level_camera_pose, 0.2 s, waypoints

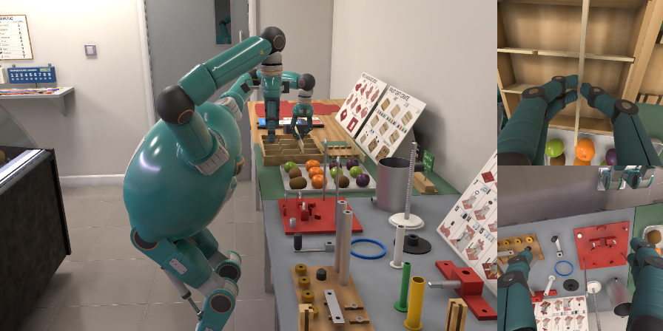R 57 321 1203, 0 100 0, 6 0 100, 126, tips 0 -75 146, 12 74 147, -12 74 147. L 212 537 1906, -9 99 6, 99 9 5, 0, tips 0 7 145, 12 -8 146, -12 -8 146. Base. Camera 629, -1 33 94, 100 2 0
R514580551500600500506500600126t500500500i500500500m500500500 L553634726491599506599509505000t500500500i500500500m500500500 B500500500

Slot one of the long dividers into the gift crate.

L553636726490599506599509505000t500470479i500526485m500525486
